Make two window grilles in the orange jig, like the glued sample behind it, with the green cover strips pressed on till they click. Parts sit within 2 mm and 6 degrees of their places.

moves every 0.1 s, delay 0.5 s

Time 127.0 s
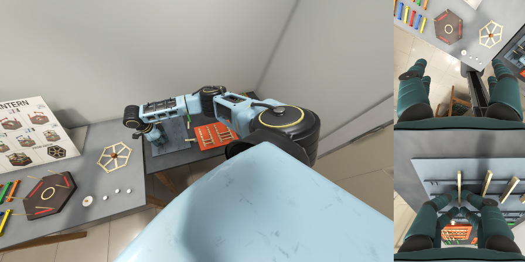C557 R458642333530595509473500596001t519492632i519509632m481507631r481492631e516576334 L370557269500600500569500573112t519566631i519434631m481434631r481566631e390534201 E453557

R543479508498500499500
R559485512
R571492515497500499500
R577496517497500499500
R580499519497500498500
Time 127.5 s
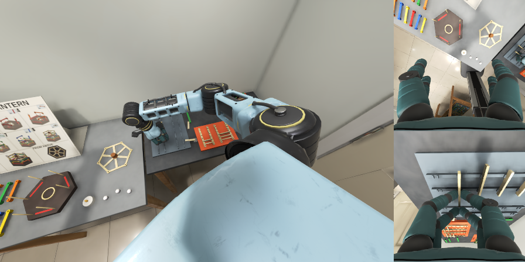C557 R460638333530595509473499596000t519492631i519508632m481506631r481493631e518575335 L370557269500600500569500573112t519566631i519434631m481434631r481566631e390534201 E453557

R581500520497500498500
R582501520497500498500
R583500520496500498500
R584500520
R584500519497500498500
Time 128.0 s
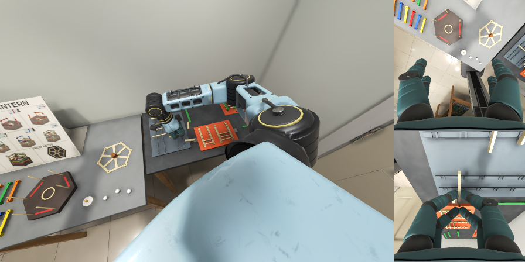C557 R483633338529595506472502596000t519492631i519508632m481506631r481493631e539570340 L370557269500600500569500573112t519566631i519434631m481434631r481566631e389534201 E453557

R581501518497500498500
R575502517
R562507515498500499500
R546514511
R529517507499500499500
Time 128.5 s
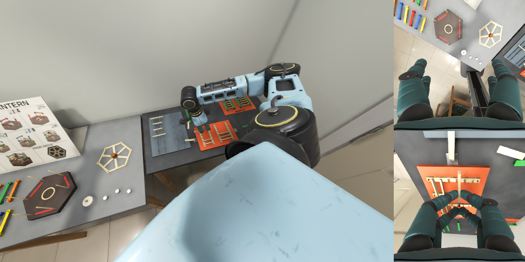C557 R514634346531595503472506596000t519492631i519508632m481506631r481493631e567559337 L370557269500600500569500573112t519566631i519434631m481434631r481566631e389534201 E453557

R515515502
R506510500
R502506499
hold
R500502498
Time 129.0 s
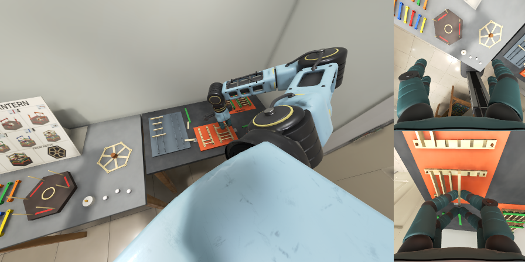C557 R539637352532595500472510596000t519492631i519508632m481506631r481493631e582545329 L370557269500600500569500573112t519566631i519434631m481434631r481566631e389534202 E453557

hold
hold
hold
R501499499
hold
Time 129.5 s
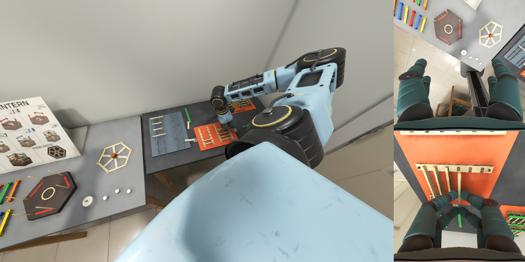C557 R542640353533594499472510596000t519492631i519508632m481506631r481493631e582546329 L370557269500600500569500573112t519566631i519434631m481434631r481566631e389534201 E453557

R501500499
R500501498500499500500
R500503498
R500504498
R500504499
R500503499
R500502499
R500502499
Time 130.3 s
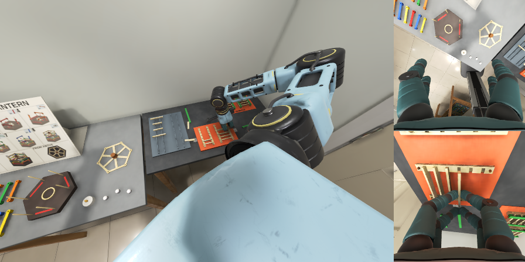C557 R542641353533594499472510595000t519492631i519508632m481506631r481493631e582546329 L370557269500600500569500573112t519566631i519434631m481434631r481566631e389534201 E453557

R500502499
hold
hold
hold
Rt500504498i500493497m500496498r500504498
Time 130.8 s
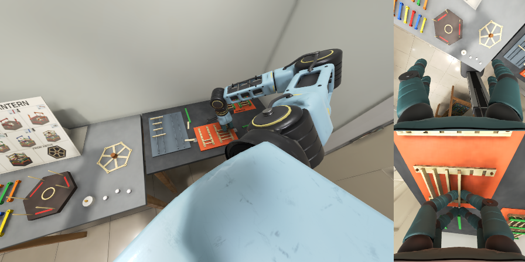C557 R542643353533594499472510595000t519492631i519508632m481506631r481493631e582547329 L370557269500600500569500573112t519566631i519434631m481434631r481566631e389534201 E453557

Rt500501499i500498499m500499499r500501499
Rt500499500i500501500m500501500r500499500
Rt500497500i500503500m500503500r500497500
Ri500503500m500503500
hold
R500498499i500502500
R499490498i500502500
R495481498i500502500m500501500
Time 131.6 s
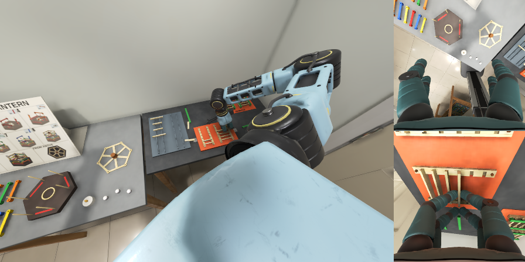C557 R542643353533594499472510595002t519491631i519509632m481507631r481492631e582547329 L370557269500600500569500573112t519566631i519434631m481434631r481566631e389534202 E453557

R481472497501500500500i500501500
R464469495i500500499
R443474492502501501500m500501501r500499501
R427483491502501501500i500499500
R418492490503501501500m500501500r500499500e448539527
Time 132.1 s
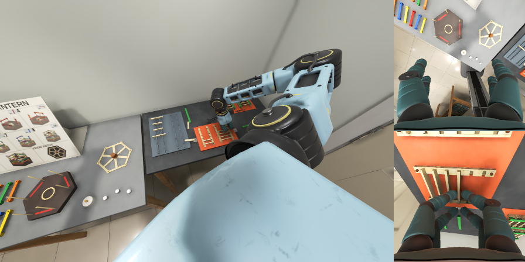C557 R542642352533595499472510595007t519489631i519512632m481509631r481490631e582547329 L370557269500600500569500573112t519566631i519434631m481434631r481566631e389534201 E453557

R416497489503500501500
R416498489503500501500
R417499489503500501500
R417498490503500501500
R417498491504500501500
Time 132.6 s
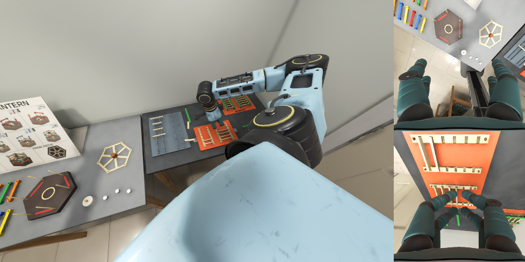C557 R524633351532595501472508596007t519489631i519512631m481511631r481489631e577551333 L370557269500600500569500573112t519566631i519434631m481434631r481566631e389534202 E453557

R416499491
R417501491504500502500
R422505491
R431509491503500502500
R450515493
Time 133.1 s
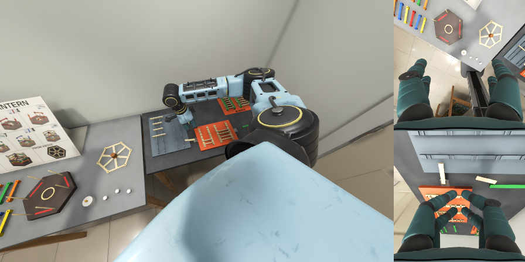C557 R491632347532595504473505596006t519489631i519511631m481511631r481489631e552565341 L370557269500600500569500573112t519566631i519434631m481434631r481566631e389534201 E453557

R469519495
R486516497
hold
hold
R501501500501499501500
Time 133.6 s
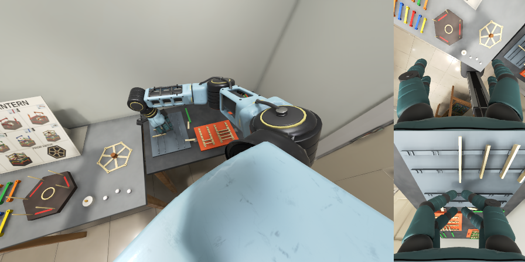C557 R461634345531595507473502596006t519489631i519511631m481511631r481489631e522571338 L370557269500600500569500573112t519566631i519434631m481434631r481566631e390534201 E453557

Re499497501
hold
hold
hold
hold
